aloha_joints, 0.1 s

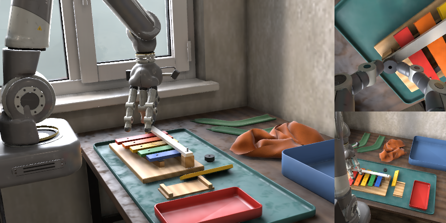R joints -1 6 24 129 -18 53 140, 415 152 846, 0 0 -100, -60 -80 0, 21, tips 0 -23 175, 30 109 169, 0 21 178, -30 111 168. Torso joints 605. Camera 22 -1067 1197, 34 91 -25, 93 -36 -5
[-0.011, 0.112, 0.412, 2.249, -0.308, 0.920, 2.444, 0.14, 0.000, -0.023, 0.175, 0.030, 0.109, 0.169, 0.000, 0.021, 0.178, -0.030, 0.111, 0.168, 0.605]

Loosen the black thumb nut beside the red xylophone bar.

[0.099, 0.118, 0.525, 2.252, -0.327, 0.917, 2.173, 0.04, 0.000, -0.004, 0.169, 0.030, 0.101, 0.174, 0.000, -0.007, 0.165, -0.030, 0.103, 0.173, 0.606]
